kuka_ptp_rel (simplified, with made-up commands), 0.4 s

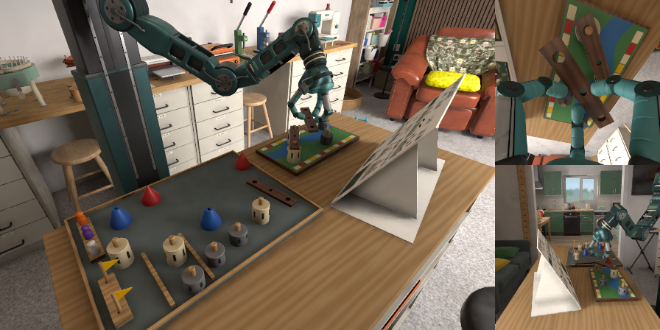R joints -32 50 77 -33 -99 -138, 585 244 127, 0 0 -100, -92 39 0, 33, tips 0 -24 136, 25 14 137, -18 11 136. Torso joints 605. Base. Camera 920 -464 470, -54 64 -56, 77 64 -2

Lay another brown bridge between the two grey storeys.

PTP_REL {A1 0.25, A2 -0.23, A3 0.69, A4 0.15, A5 -0.23, A6 -0.33}
GRIP(17.5)
SET_base({forward 44.7, left 2.1, turn_left 5.63})
